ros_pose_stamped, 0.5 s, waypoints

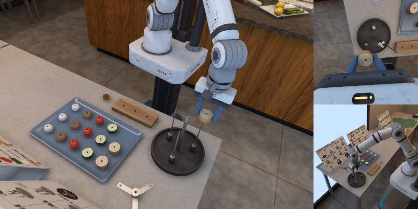R 421 437 213, 0 0 -100, 10 -99 0, 47. Base. Camera 931 534 708, -63 -35 -70, -57 82 10
pose: {position: {x: 0.4208, y: 0.4366, z: 0.2132}, orientation: {x: -0.999, y: -0.052, z: -0.001, w: 0.002}}
gripper: {position: 0.0467}
base: {forward: 0.0000, left: 0.0000, turn_left: 0.000}

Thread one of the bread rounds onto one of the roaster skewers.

pose: {position: {x: 0.4207, y: 0.4351, z: 0.2046}, orientation: {x: -0.999, y: -0.052, z: -0.001, w: 0.002}}
gripper: {position: 0.0431}
base: {forward: 0.0002, left: 0.0000, turn_left: 0.000}
